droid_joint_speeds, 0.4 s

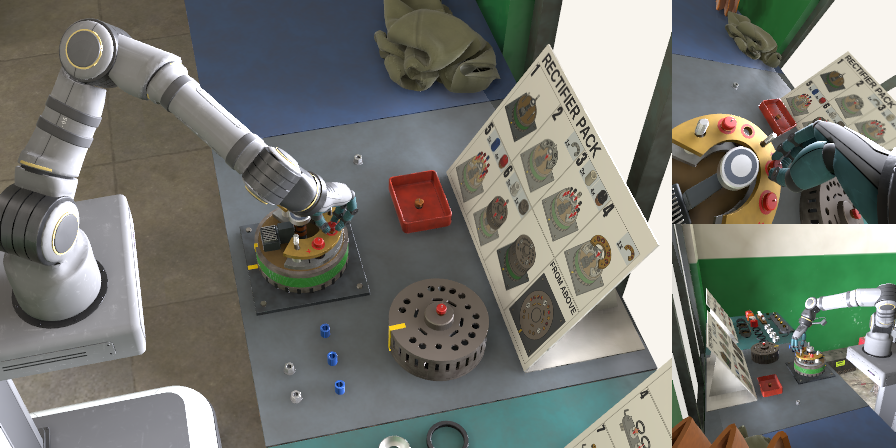R joints 124 -48 91 115 89 67 -84, 491 -26 110, -3 4 -100, 94 33 -2, 6, tips 12 31 104, 20 50 105, 5 49 105. Torso joints 495. Base. Camera 315 -1001 1279, 12 64 -76, 98 -21 -2

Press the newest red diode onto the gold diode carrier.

[0.08, -0.03, 0.04, -0.04, 0.01, 0.08, 0.01, 1.00, -0.003, -0.011, 0.005, 0.001, 0.003, 0.001, -0.001, 0.004, 0.003, -0.001, 0.000, 0.000, 0.000]
